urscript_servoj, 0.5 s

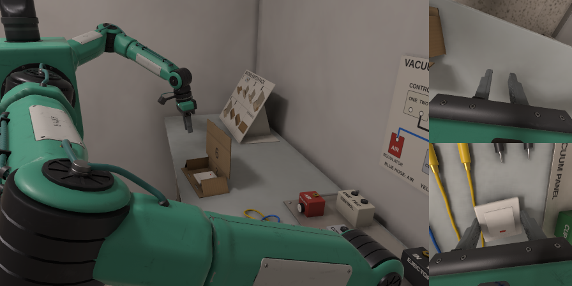R joints 75 89 -96 85 -89 60 -87, 475 -696 28, 15 -1 -99, 98 -12 15, 70. L joints 108 52 -123 111 87 -63 53, 565 279 106, 14 -1 -99, 9 100 0, 29. Torso joints 680. Base. Camera 117 -922 541, 40 84 -36, 91 -42 1
servoj([1.3024, 1.5468, -1.6766, 1.4856, -1.5470, 1.0451, -1.5107]) # right
rq_move(94) # right
servoj([1.8790, 0.9048, -2.1513, 1.9404, 1.5101, -1.1061, 0.9306]) # left
rq_move(188) # left
set_torso([0.680])
set_base([0.000, 0.000, 0.0000])

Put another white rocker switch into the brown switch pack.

servoj([1.3425, 1.5785, -1.6157, 1.5368, -1.5648, 1.1479, -1.4874]) # right
rq_move(108) # right
servoj([1.8792, 0.9059, -2.1515, 1.9412, 1.5098, -1.1059, 0.9305]) # left
set_base([0.000, 0.000, 0.0001])
